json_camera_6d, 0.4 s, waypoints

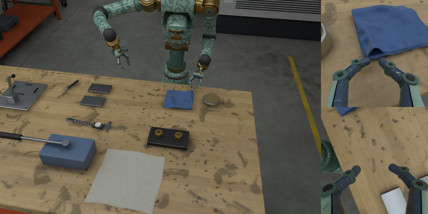R -177 -210 1407, 41 81 41, -50 58 -65, 34, tips 0 -22 96, 0 22 97. L 179 -111 1506, -41 88 -22, -88 -32 36, 9, tips 0 10 97, 0 -9 97. Camera 1829, 0 -75 -67
{"right": {"position": [-0.177, -0.210, 1.407], "rotation": [0.766, -0.060, -0.640, -0.497, 0.577, -0.648], "gripper": 0.034, "thumb": [0.000, -0.022, 0.096], "index": [0.000, 0.022, 0.097]}, "left": {"position": [0.179, -0.111, 1.506], "rotation": [-0.247, -0.343, -0.906, -0.876, -0.321, 0.360], "gripper": 0.009, "thumb": [0.000, 0.010, 0.097], "index": [0.000, -0.009, 0.097]}}

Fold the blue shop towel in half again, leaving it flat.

{"right": {"position": [-0.178, -0.210, 1.407], "rotation": [0.766, -0.059, -0.640, -0.497, 0.577, -0.648], "gripper": 0.034, "thumb": [0.000, -0.022, 0.096], "index": [0.000, 0.023, 0.097]}, "left": {"position": [0.153, -0.110, 1.491], "rotation": [-0.363, -0.180, -0.914, -0.839, -0.365, 0.405], "gripper": 0.008, "thumb": [0.000, 0.010, 0.097], "index": [0.000, -0.009, 0.097]}}
